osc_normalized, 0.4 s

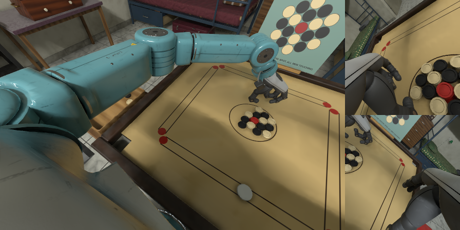R 527 -212 870, 0 0 -100, 100 0 0, 96, tips 15 -12 123, 21 106 124, 4 106 125. L 707 33 743, -1 1 -100, -64 77 1, 25, tips 17 -19 107, 17 -74 108, 7 -44 74. Camera 222 49 1143, 44 40 -81, 67 -74 0

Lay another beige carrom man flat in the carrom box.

[0.000, 0.000, 0.000, 0.000, 0.000, 0.000, -1.00, 0.000, 0.000, 0.000, 0.000, 0.000, 0.000, 0.000, 0.000, 0.000, 0.014, -0.025, -0.145, -0.009, 0.003, -0.008, 0.48, 0.000, 0.000, 0.000, 0.000, 0.000, 0.000, 0.000, 0.000, 0.000]
